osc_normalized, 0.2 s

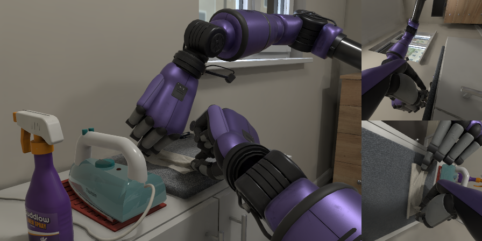R 991 -425 861, 53 -52 -67, 18 84 -51, 0, tips 26 62 217, 28 101 219, 11 77 123, -18 71 110, -38 69 99. L 853 -294 854, 50 -73 -47, 41 68 -61, 0, tips 26 -70 216, 30 -92 217, 11 -79 110, -18 -75 98, -39 -73 89. Camera 949 470 1112, -6 -98 -20, -100 7 -1

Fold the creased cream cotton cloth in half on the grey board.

[0.040, 0.062, 0.000, 0.059, -0.055, -0.005, 0.94, -0.001, 0.010, -0.003, -0.003, -0.014, -0.001, 0.000, -0.001, 0.018, 0.000, -0.004, 0.026, 0.004, -0.002, 0.017, 0.000, 0.000, 0.000, 0.000, 0.000, 0.000, 1.00, 0.000, 0.000, 0.000, 0.000, 0.000, 0.000, 0.000, 0.000, 0.000, 0.000, 0.000, 0.000, 0.000, 0.000, 0.000]
